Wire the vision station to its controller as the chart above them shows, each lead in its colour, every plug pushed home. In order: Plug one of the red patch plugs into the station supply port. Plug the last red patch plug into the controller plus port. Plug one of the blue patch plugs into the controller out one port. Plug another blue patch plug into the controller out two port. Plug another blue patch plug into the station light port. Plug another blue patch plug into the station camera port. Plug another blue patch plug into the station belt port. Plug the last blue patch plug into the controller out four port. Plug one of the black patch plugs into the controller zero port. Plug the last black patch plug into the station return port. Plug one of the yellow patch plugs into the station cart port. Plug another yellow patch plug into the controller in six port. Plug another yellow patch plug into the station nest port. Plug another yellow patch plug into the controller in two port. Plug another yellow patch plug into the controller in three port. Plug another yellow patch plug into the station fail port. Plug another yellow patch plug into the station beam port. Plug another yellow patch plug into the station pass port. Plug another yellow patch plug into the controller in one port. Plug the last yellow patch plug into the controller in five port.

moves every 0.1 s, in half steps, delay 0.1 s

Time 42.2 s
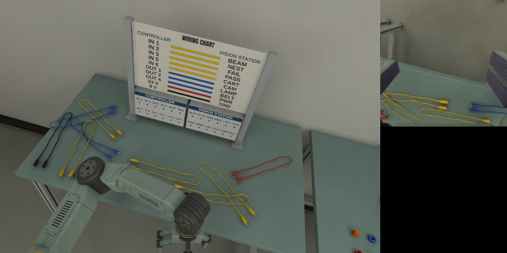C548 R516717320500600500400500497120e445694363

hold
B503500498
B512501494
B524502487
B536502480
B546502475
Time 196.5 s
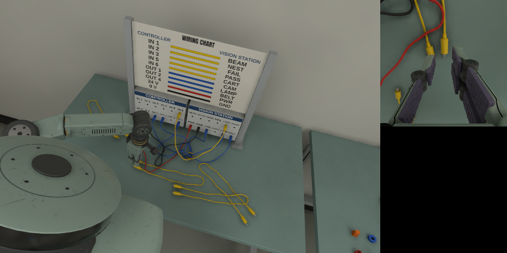C548 R469743414489599505455500411024e390676382

R514538486500502500500
R510532490
R506526494
R502522498
R500520500
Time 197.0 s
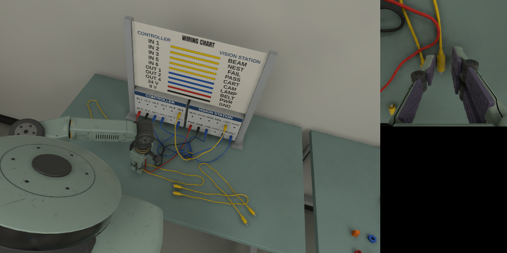C548 R472752411489599505454500411024e392679386

R500516500
hold
hold
R500502500500500500476
hold
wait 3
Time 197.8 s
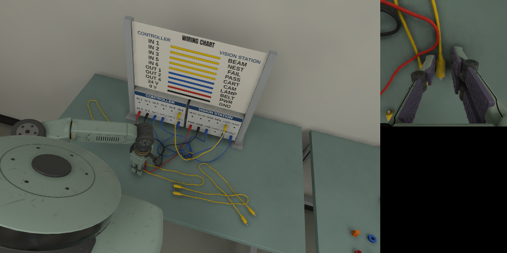C548 R472755411489599505454500411024e392680386

hold
hold
R500502502
hold
hold
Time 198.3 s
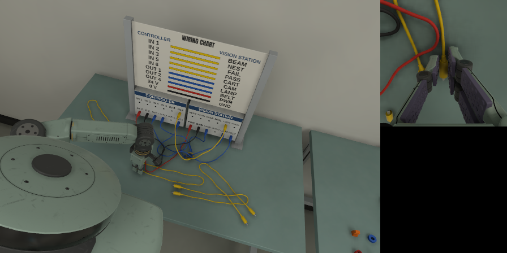C548 R472755411489599505454500411012e392680386

hold
hold
R500486500
R500456502
R500434502
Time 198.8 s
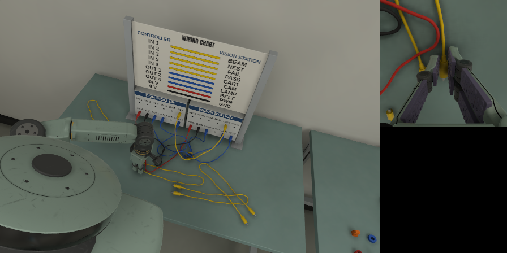C548 R472753411489599505454500411012e392680386

R500430502
R500444502e498496496
R500474500
hold
hold
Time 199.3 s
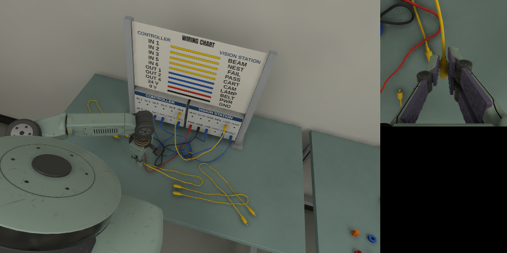C548 R472740412489599505454500411012e391676384

hold
R516476509500514500500
R535450521500530500500
R559432534498548500500
R579428547500564500500
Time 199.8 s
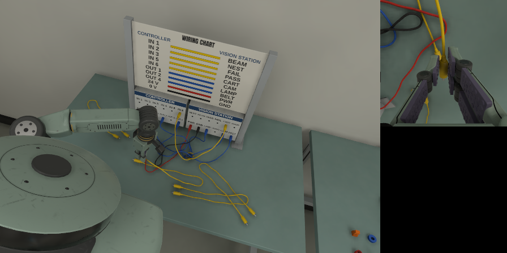C548 R477733414490599507442500419012e394675386

R596444557500574500500
R610466566502578500500
R618482570502580500500
R616490570502580498500
R610496570502576498500
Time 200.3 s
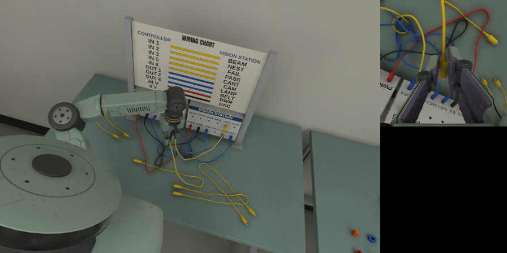C548 R504722430496599511403499474012e416675404

R598504573502568498500
R571516580502556498500
R539528581502540498500
R518524569502522498500
R508516546502508500500
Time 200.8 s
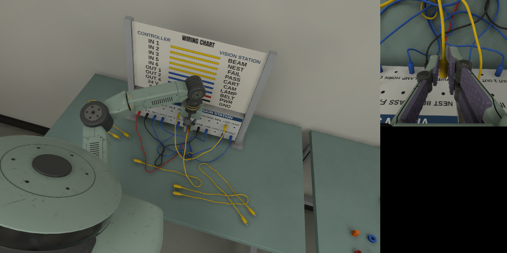C548 R523725450502599510403500524012e437682413

R505508528
R503506518
R502504514
R502502510
R502500506
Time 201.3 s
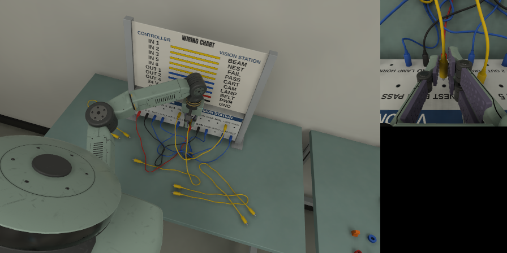C548 R524726456502599511403499526012e441684415

hold
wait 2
R500498506
R502498514
R503498518
R503500518502500500500
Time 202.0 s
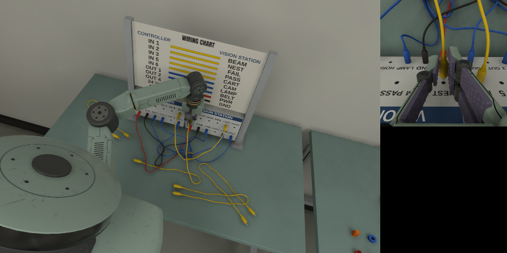C548 R524726458502599511403499526012e442684415

R503500516
R503498518
R503498518
R503500518
hold
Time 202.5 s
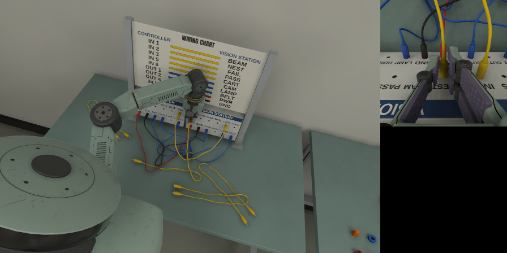C548 R525726461502599510403499526012e445684415

R502500510504500498514
R502500506
R498500498
R498500494502500500494
R498500496
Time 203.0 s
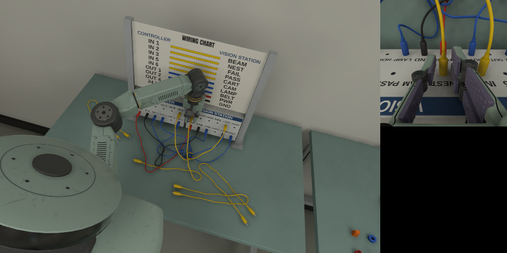C548 R525726462503599512403499526026e445684415

hold
hold
hold
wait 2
R500498500500500500511
hold
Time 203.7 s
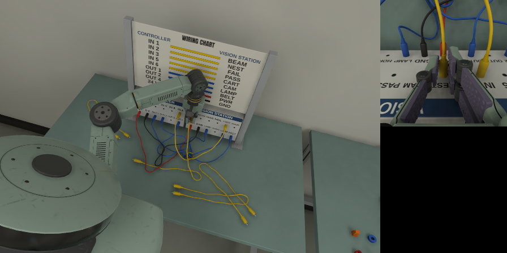C548 R525726461503599512403499526013e444684415

R500500500
hold
R498498500
R494478494500498500500
R483460483500490500500
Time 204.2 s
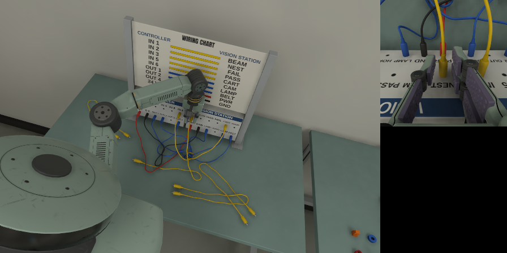C548 R525726462503599512403499526024e444684415

R447462456500466500500
R412478431500440500500
R391506422498422500500
R389528422498412500500
R386550424498406500500
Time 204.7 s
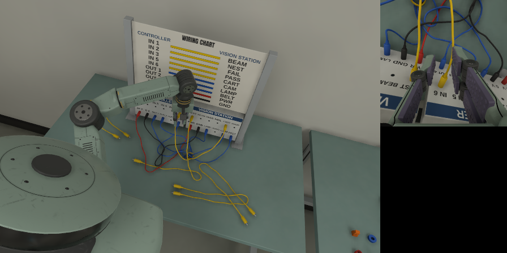C548 R509720449498599513401500488024e428678409

R390558428498406500500
R394562426496408500500
R402562429496416500500
R414558439498428500500
R427550454498442500500
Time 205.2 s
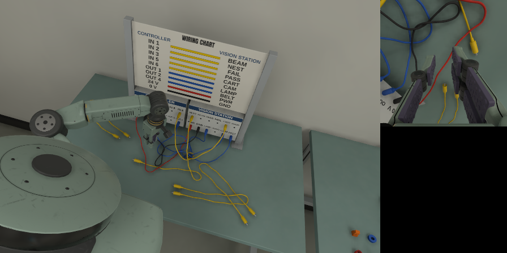C548 R481734430490599508442500419024e402678395

R443540464498456500500
R461528473498470500500
R482512485498486500500
R494504494
hold
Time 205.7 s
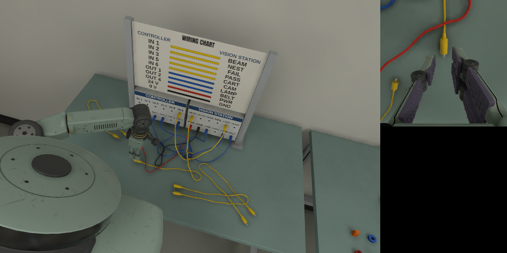C548 R468743422489599503473500404024e391680385

hold
R510516496500502502500
R520532495
R524544495500502502500
R520546497
